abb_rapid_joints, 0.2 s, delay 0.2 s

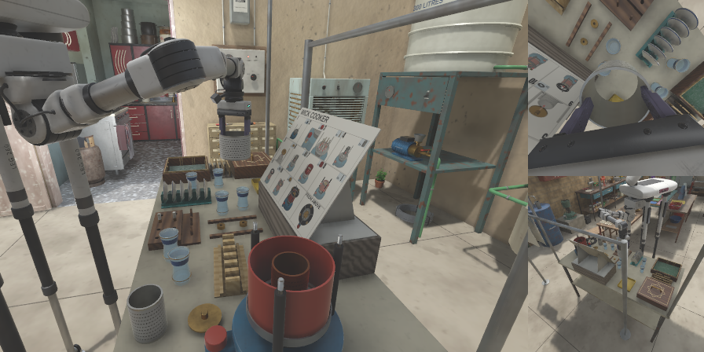R joints 5 109 -88 98 -71 90 17, 591 365 273, 0 -1 -100, -97 23 0, 85. Torso joints 687. Base. Camera 854 -536 471, -16 92 -35, 98 18 2
MoveAbsJ [5.0,109.4,-87.6,98.5,-70.6,90.0,17.2], vmax, fine, tool0;
g_MoveTo 84.6;
Set_torso [687.3];
Set_base [0.0,0.0,0.0];

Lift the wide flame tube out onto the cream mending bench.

MoveAbsJ [-2.6,102.9,-95.1,98.6,-78.1,83.3,15.9], vmax, fine, tool0;
g_MoveTo 89.4;
Set_base [-0.1,0.1,0.0];
